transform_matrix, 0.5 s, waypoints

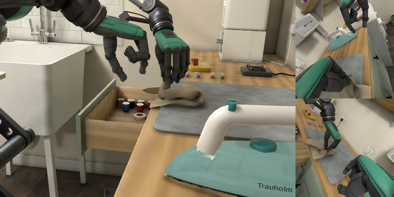R 479 -45 310, 21 14 -97, 79 56 25, 18, tips 15 24 124, 15 69 125, 6 43 74, -10 40 66, -21 39 60. L 543 122 254, 8 -14 -99, -49 86 -16, 0, tips 17 -41 125, 16 -53 126, 5 -43 124, -13 -47 122, -28 -49 109. Camera 607 -720 471, -13 94 -31, 99 15 3
right matrix: -0.572 0.792 0.212 0.479 0.820 0.556 0.137 -0.045 -0.009 0.253 -0.968 0.310; gripper: 0.018; thumb: 0.015 0.024 0.124; index: 0.015 0.069 0.125; middle: 0.006 0.043 0.074; ring: -0.010 0.040 0.066; little: -0.021 0.039 0.060
left matrix: -0.866 -0.493 0.082 0.543 -0.500 0.856 -0.136 0.122 -0.004 -0.159 -0.987 0.254; gripper: 0.000; thumb: 0.017 -0.041 0.125; index: 0.016 -0.053 0.126; middle: 0.005 -0.043 0.124; ring: -0.013 -0.047 0.122; little: -0.028 -0.049 0.109

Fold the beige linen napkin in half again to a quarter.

right matrix: -0.572 0.795 0.203 0.479 0.820 0.556 0.133 -0.045 -0.007 0.242 -0.970 0.310; gripper: 0.017; ring: -0.010 0.041 0.066
left matrix: -0.825 -0.555 0.102 0.591 -0.564 0.816 -0.124 0.124 -0.015 -0.160 -0.987 0.299; thumb: 0.017 -0.066 0.114; index: 0.020 -0.035 0.120; middle: 0.005 -0.041 0.122; ring: -0.013 -0.048 0.122
